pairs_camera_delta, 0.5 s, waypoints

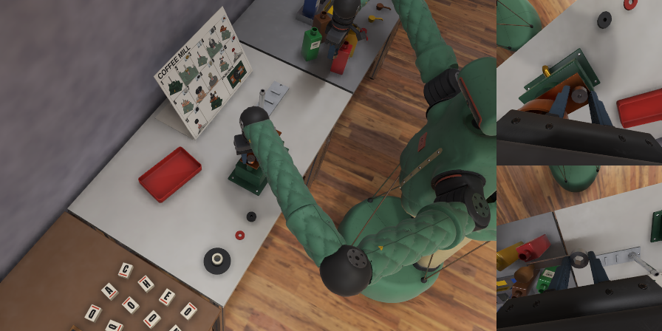R 308 -411 1586, -4 51 86, -51 73 -46, 34. L 10 -24 1457, -4 51 86, -97 18 -15, 36. Camera 1384, 4 -51 -86

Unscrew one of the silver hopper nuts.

R: position x=+0 y=+0 z=+0 rotation rx=+0.1 ry=+0.1 rz=+0.0 grip=-33 | L: position x=-1 y=+0 z=+1 rotation rx=-1.8 ry=+18.3 rz=+31.8
